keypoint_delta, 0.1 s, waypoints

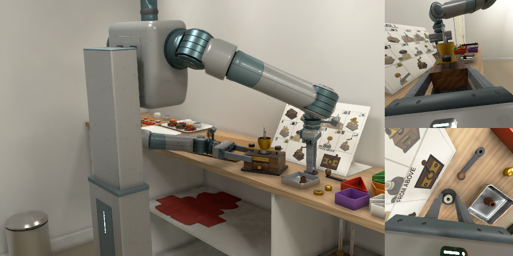R 465 582 1773, 0 100 0, -48 0 -88, 40. L 243 549 1862, 87 9 -48, -48 0 -88, 100. Base. Camera 607, -1 22 98, 100 3 0

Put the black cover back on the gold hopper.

R499503500502499500502500500 L500501499507499511496498495 B500500500
